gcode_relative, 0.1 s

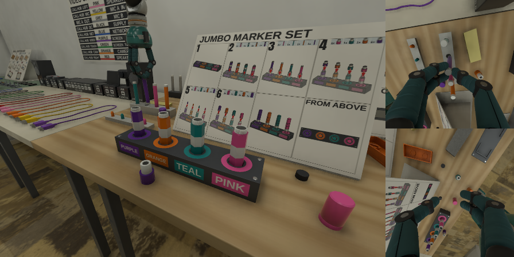R 504 -73 242, 0 0 -100, -76 -65 0, 39, tips 0 -29 145, 12 28 146, -12 28 146. L 528 589 146, 0 0 -100, 100 1 0, 3, tips 0 11 146, 12 -10 148, -12 -8 147. Base. Head 40 25. Camera 174 59 205, 70 58 -42, 64 -77 0

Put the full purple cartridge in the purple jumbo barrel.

T1 G91 G1 X0.0 Y0.0 Z0.0 A0.0 B0.0 C0.0 S39.4
T2 G91 G1 X-4.0 Y-5.4 Z7.4 A0.0 B0.0 C-2.3 S0.4
